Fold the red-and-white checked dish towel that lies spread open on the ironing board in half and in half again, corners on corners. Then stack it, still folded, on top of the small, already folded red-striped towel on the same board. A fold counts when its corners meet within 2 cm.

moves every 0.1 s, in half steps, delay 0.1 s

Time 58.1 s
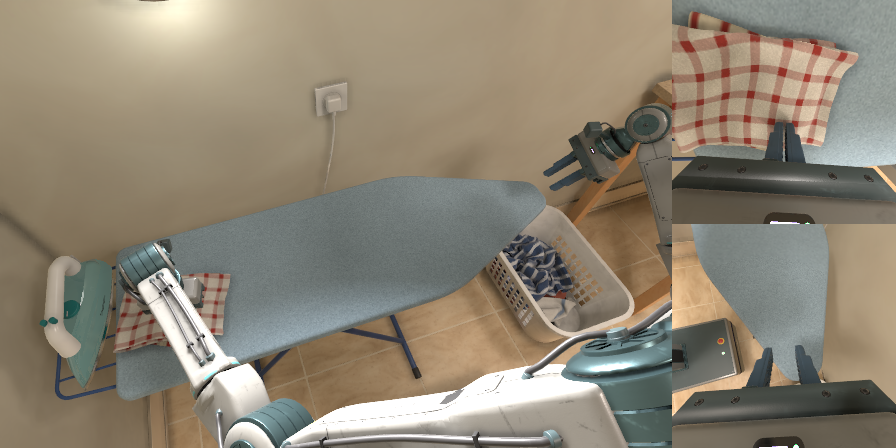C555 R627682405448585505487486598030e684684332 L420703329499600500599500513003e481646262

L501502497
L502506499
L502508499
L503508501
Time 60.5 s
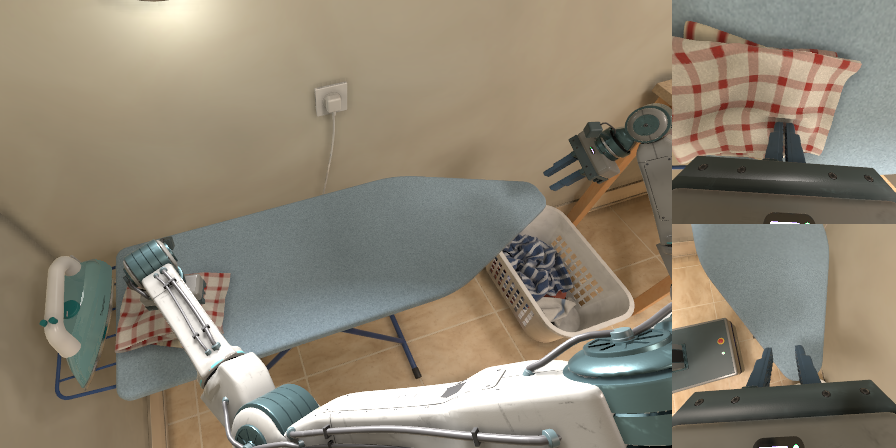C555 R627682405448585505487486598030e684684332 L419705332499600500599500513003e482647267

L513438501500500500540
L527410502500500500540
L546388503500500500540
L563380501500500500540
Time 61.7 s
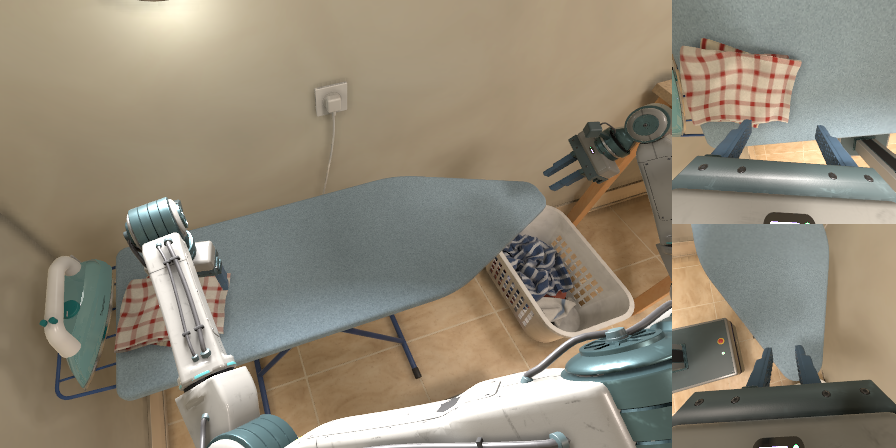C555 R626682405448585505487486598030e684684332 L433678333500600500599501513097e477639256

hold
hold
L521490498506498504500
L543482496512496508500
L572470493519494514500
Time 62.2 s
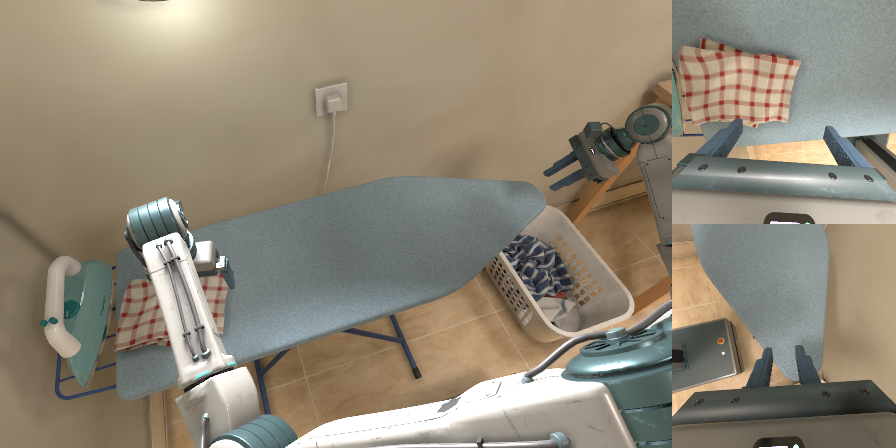C555 R627682405448585505487486598030e684684332 L433677333499600501599501513110e477639255

L595462490523492519500
L610456490525492520500
L615456491524494518500
L603462493523494515500
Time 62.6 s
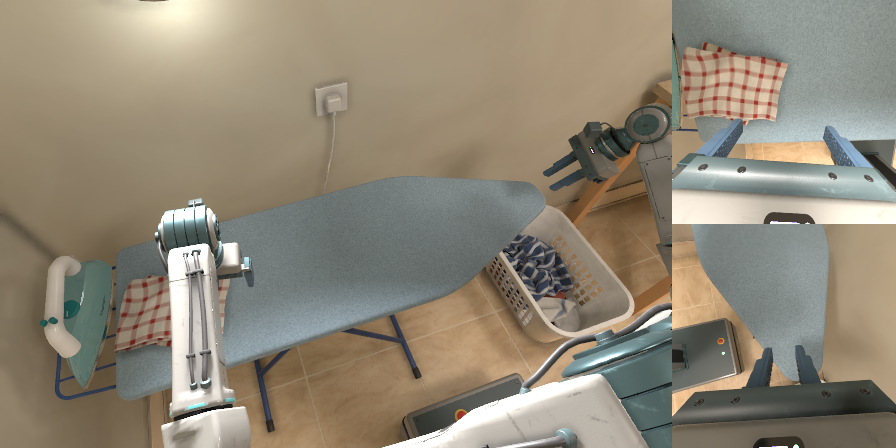C555 R626682405448585505487486598030e684684332 L445673332489599511598509518110e474628240

L583470497517496510500
L556482499
L530488499506500500500
hold
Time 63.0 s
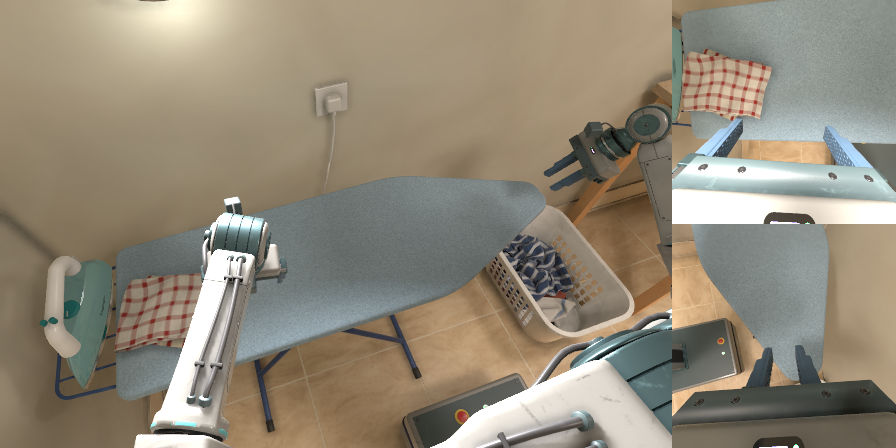C555 R627682405448585505487486598030e684684332 L459668332480596520596515522110e469606232

L505496496
hold
hold
hold
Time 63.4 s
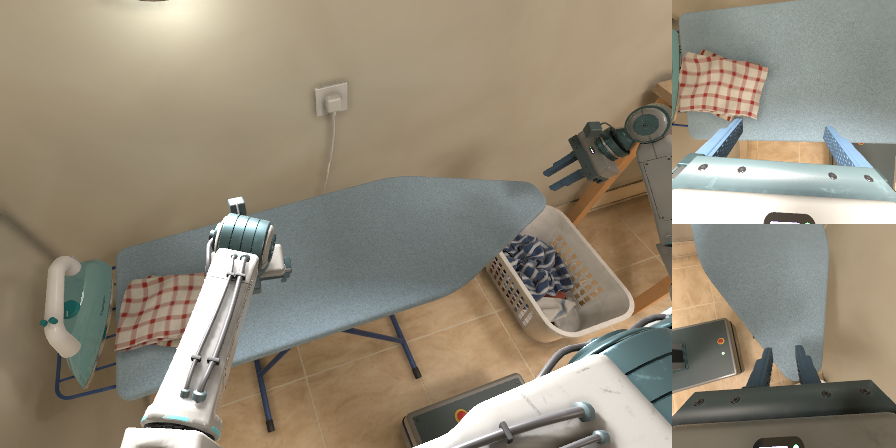C555 R626682405448585505487486598030e684684332 L460668332481596522597514522110e468600232

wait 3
L502496495
hold
hold
L503496497
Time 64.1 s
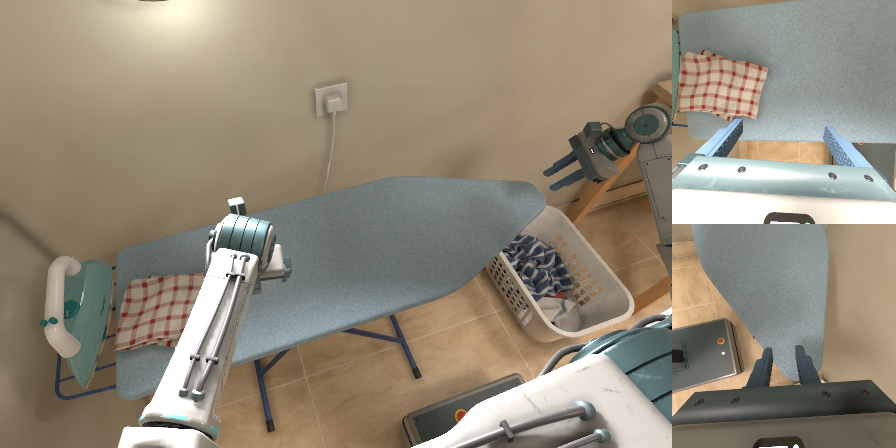C555 R626682405448585505487486598030e684684332 L460668332481596522597514522110e468599232

hold
hold
hold
hold
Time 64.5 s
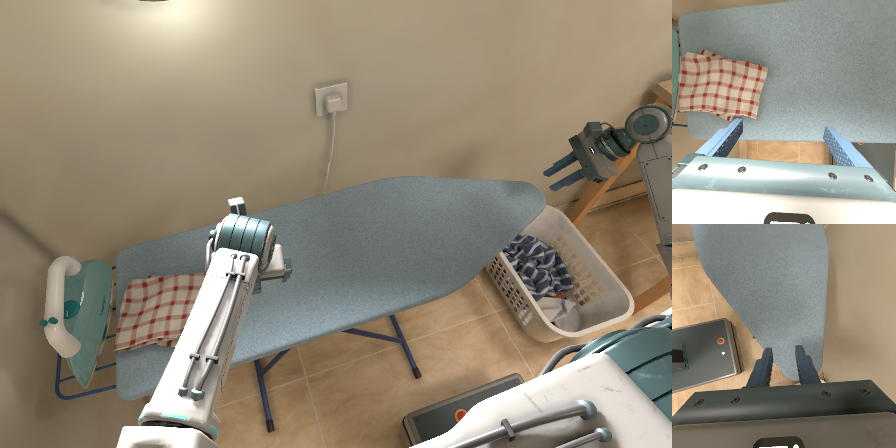C555 R627682405448585505487486598030e684684332 L460668332482596522597514522110e468599232

hold
hold
hold
hold
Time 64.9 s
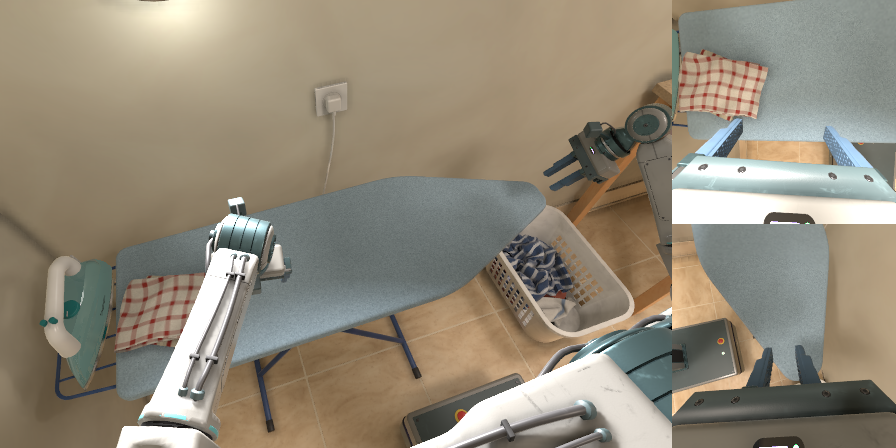C555 R627682405448585505487486598030e684684332 L460668332481596522597514522110e468599232

hold
hold
hold
hold
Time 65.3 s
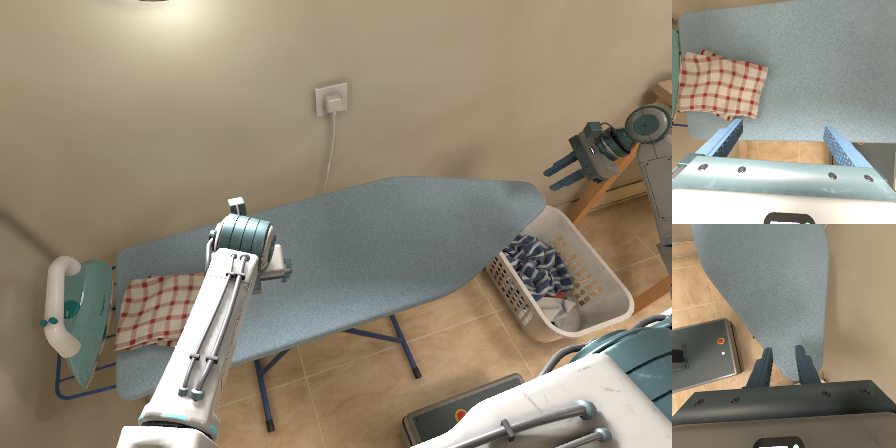C555 R627682405448585505487486598030e684684332 L460668332481596522597514522110e468599232

done
